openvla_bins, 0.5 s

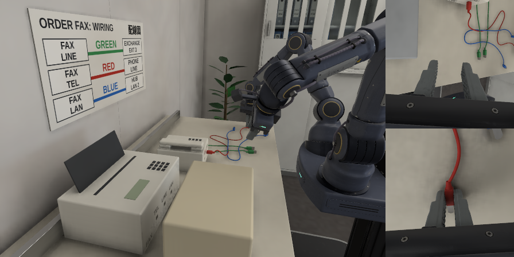R 326 -19 1458, -1 94 34, -81 -21 55, 11. L 178 6 766, -13 53 84, 21 -81 55, 33. Base. Camera 492, 2 -94 -34

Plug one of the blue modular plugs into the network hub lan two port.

128 128 127 128 128 128 65 128 128 128 128 128 128 76 128 128 128
